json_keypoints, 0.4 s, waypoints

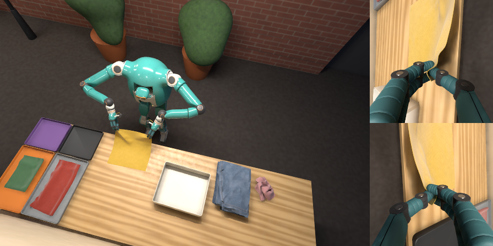R 455 -142 938, 57 34 -74, 79 0 61, 0, tips 0 -4 146, 12 0 146, -12 6 147. L 454 144 939, 57 -34 -74, -79 0 -61, 0, tips 0 5 145, 12 -3 147, -12 -5 147. Base. Camera 1102 514 2483, -48 -6 -87, -23 97 5
{"right": {"points": [386.0, -182.9, 1026.8, 447.1, -141.9, 931.5, 462.9, -141.9, 943.7], "thumb": [0.0, -3.8, 146.0], "index": [11.5, 0.0, 145.7], "middle": [-11.5, 5.8, 147.3]}, "left": {"points": [384.9, 184.5, 1028.3, 446.0, 143.6, 932.9, 461.9, 143.7, 945.1], "thumb": [0.0, 4.7, 145.5], "index": [11.5, -2.7, 146.7], "middle": [-11.5, -4.9, 147.5]}, "base": [0.0, 0.0, 0.000]}

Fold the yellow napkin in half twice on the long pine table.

{"right": {"points": [381.8, -181.1, 1101.1, 437.7, -140.1, 1002.6, 454.1, -140.0, 1014.0], "thumb": [0.0, 23.4, 128.0], "index": [11.5, -18.4, 134.7], "middle": [-11.5, -17.6, 134.8]}, "left": {"points": [380.9, 183.0, 1103.9, 436.8, 141.9, 1005.5, 453.2, 141.9, 1016.9], "thumb": [0.0, -21.5, 128.7], "index": [11.5, 18.0, 134.7], "middle": [-11.5, 18.1, 134.6]}, "base": [0.1, 0.0, 0.000]}
